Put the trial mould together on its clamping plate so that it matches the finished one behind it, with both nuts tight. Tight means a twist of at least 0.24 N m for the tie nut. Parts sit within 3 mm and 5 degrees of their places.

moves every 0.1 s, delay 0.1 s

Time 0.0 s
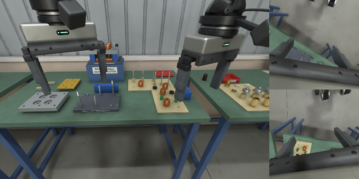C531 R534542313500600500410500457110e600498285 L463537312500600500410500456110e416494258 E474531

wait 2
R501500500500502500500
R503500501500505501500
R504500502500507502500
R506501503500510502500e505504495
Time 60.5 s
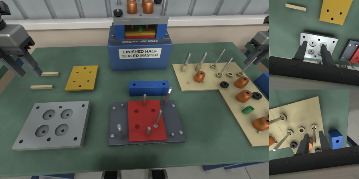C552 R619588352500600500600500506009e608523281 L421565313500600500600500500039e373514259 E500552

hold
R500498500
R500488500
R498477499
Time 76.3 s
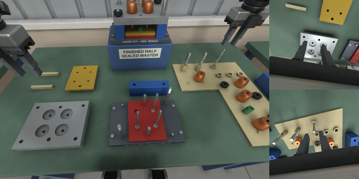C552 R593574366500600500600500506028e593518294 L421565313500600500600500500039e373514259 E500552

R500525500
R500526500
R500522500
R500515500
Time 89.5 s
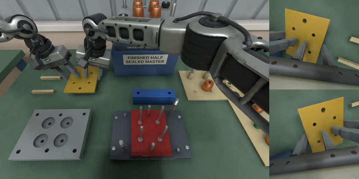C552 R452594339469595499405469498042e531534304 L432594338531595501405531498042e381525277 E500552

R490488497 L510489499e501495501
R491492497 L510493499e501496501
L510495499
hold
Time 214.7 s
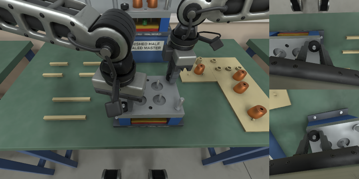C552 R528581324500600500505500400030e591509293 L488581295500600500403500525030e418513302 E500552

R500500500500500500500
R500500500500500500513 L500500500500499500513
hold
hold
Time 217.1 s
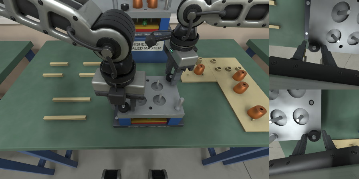C552 R528581324500600500461500592043e593518294 L488581295500600500599500510043e422498298 E500552

R500500500500467500500e499498500 L500500500500468500500
R500500500500489500460 L500500500500488500460
R500500500500499500460 L500500500500498500460
R500500500500500500460 L500500500500501500462
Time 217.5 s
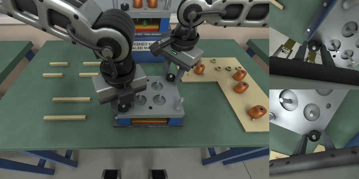C552 R528581324500600500436500577030e593518294 L488581295500600500592500539030e423496297 E500552

hold
R500500500500504500500 L500500500500504500500
R500500500500524500500 L500500500500523500500
R500500500500544500500 L500500500500544500500e497507503
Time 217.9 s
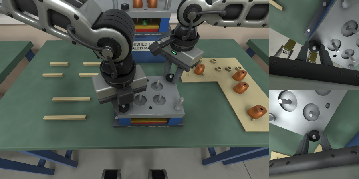C552 R527581324500600500448500586030e593517294 L488581295500600500597500524030e422497297 E500552

R500500500500553500500 L500500500500554500500
R500500500500555500500 L500500500500556500500
R500500500500556500500 L500500500500556500500
R500500500500556501500 L500500500500555500500e497508502
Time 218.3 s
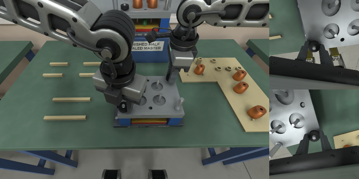C552 R528581324500600500527500596030e592517294 L488581295500600500583500445030e420502299 E500552

R500500500500556501500e499494499 L500500500500555500500
R500500500500556500500 L500500500500556500500
R500500500499556500500 L500500500500556500500
R500500500500556500500 L500500500500556500500
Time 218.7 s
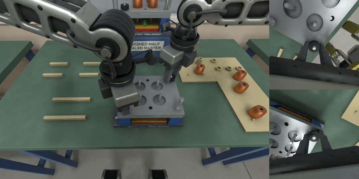C552 R528581324500600500590500543030e592515294 L488581295500600500515500401030e419506300 E500552

R500500500500555500500 L500500500500556500500e498507502
R500500500500556500500 L500500500500556500500
R500500500500557500500e499493499 L500500500500557500500
R500500500500558500500 L500500500500557500500
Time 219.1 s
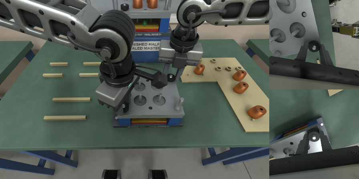C552 R528582324500600500593500463032e591513294 L488581295500600500436500423031e418509301 E500552

R500500500500558500500 L500500500500556500500e499505501
R500500500500553501500 L501500500500553500500
R500500500500533501500 L501500499500534500500
R500500500500513500500
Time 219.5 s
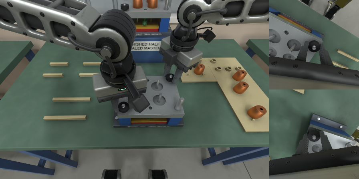C552 R528582324500600500548501412032e591511294 L488581295500600500402500481030e418511301 E500552

L500500500500503500500
hold
hold
R500500500500501500512 L500500500500501500513
hold
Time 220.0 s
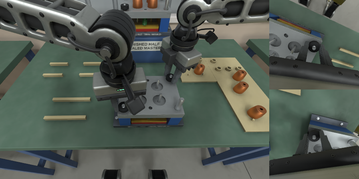C552 R527582324500600501546501411031e591511294 L488581295500600500401500483030e418511301 E500552

hold
hold
R500498500 L500499500
R501488501 L499489501500498500500
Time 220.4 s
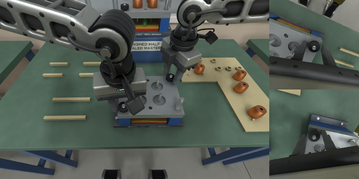C552 R527581324500600500545500411043e591511294 L488581295500600500401500484043e418511301 E500552

R505479504500500500513 L496479501500493500500
R522486517500499500500 L488480503500476500500
R540499530499498500500 L479486506500459500500e478488487
R550510537499498500500 L474490508500451500500e474488484
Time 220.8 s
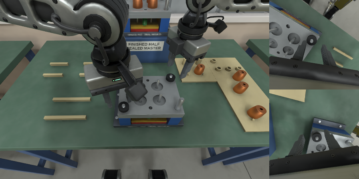C552 R537576332500600500546500411056e595511291 L483573296500600500413500451043e412507298 E500552

R552514539500497500500 L473492507500450500500e473491483
R552517539 L472493507500450500500e474493482
R551518538501498499500 L472494508500449500500e475495481
R546519535501498499500 L471494508499449500500e476496480
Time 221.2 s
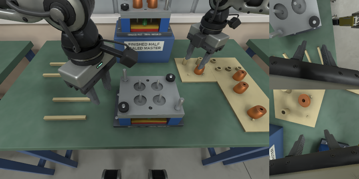C552 R559583348500600500549500413056e599517289 L471570299501600500472500404043e400503289 E500552

R539519530501498500500 L470494508499449501500e476497480
R526517521501498500500 L469494509500449501500e477498479
R514513512 L469495509500450501500e477500478
R505506505 L467495509500450500500e478502477
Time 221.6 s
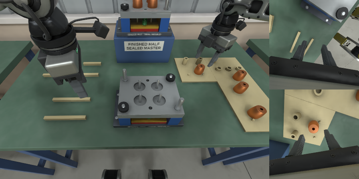C552 R572590358499600500551500414056e597522291 L457567303500600500547500412043e389503280 E500552

L465495509500450500500e478503475
L462495510500449501500
L459495511500451501500
R500500501 L452495513500457501500
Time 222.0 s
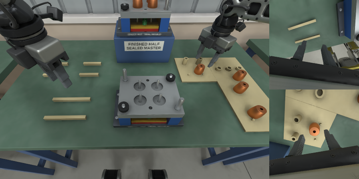C552 R572590358500600500551500414056e597522292 L441565307500600500595500468043e380506269 E500552

L448497514500466500500
L457501512500481500500
L470504508
L485503504
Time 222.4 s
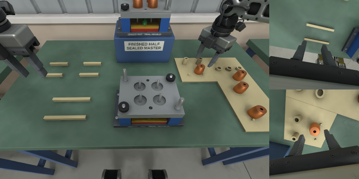C552 R572590358500600500551500414056e597522292 L422565312501600500600499501043e373512259 E500552

hold
hold
hold
R500508499
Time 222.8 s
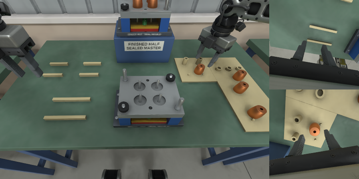C552 R572591358500600500551500414056e597522292 L421565313500600500600500500043e373513259 E500552

R500516498
R501522499
R500523500
R499519500
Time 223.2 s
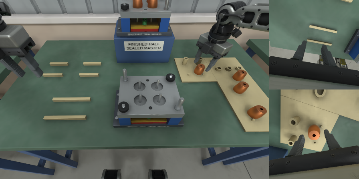C552 R572599358500600500551500414056e597526292 L421565313500600500600500500043e373513259 E500552

R500513500
R500507500
R500503499500500500460
R500501500500500500460
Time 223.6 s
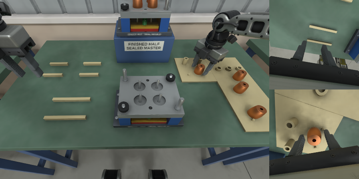C552 R572603358500600500551500414047e596528293 L421565313500600500600500500043e373513259 E500552

R501500500500500500460
R500500500500500500490
R500498500500500500490
R500487500500500500490
R498473499500499500500
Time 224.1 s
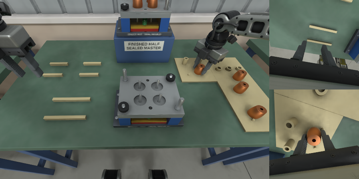C552 R572601358500600500551500414039e597527292 L421565313500600500600500500043e373512259 E500552

R486459493500492500500e503478496
R472452485500483500500e503473494
R459456477500475500500e501476496 Le501496499
R451465472500471500500e497482499
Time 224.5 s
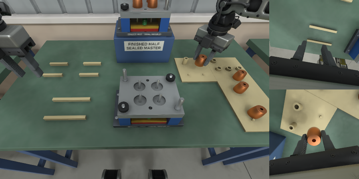C552 R561583352500600500570500428039e598517290 L421566313500600500600500500043e373512259 E500552

R446472469500469500500e492484503
R443477468499469500500e487486506
R442481467499470500500e483489509
R442484467500472500500e478488511
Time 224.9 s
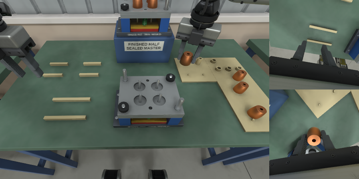C552 R537573338500600500594500467039e593511292 L421566313500600500600500500043e373511259 E500552

R441486467500475500500
R441488467499479501500
R444491468499485501500
R449495470500492500500
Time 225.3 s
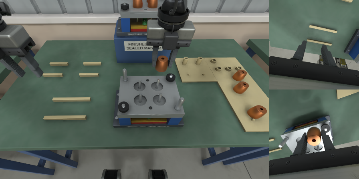C552 R512568323500600500600500498039e579507298 L421565313500600500600500500043e373511259 E500552

R462500478500496500500
R476504487
R489506494
R497505498
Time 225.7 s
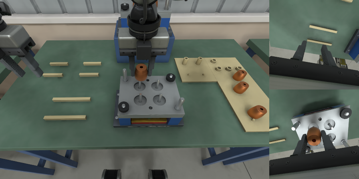C552 R500569316500600500600500502039e570506301 L421565313500600500600500500043e373511259 E500552

hold
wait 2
R500500500
R501502500
R501503500
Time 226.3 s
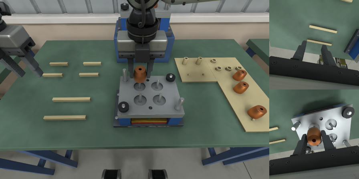C552 R500571316500600500600500502039e570507302 L421565313500600500600500500043e373511259 E500552

R500503500
R500503500
R500504499
R500507499
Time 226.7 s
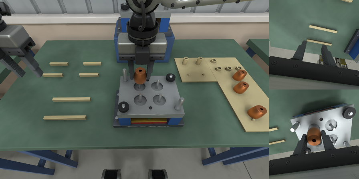C552 R500572316500600500600500502039e570508302 L421565313500600500600500500043e373511259 E500552

R500511500
R500512500
R500510500
R500507500
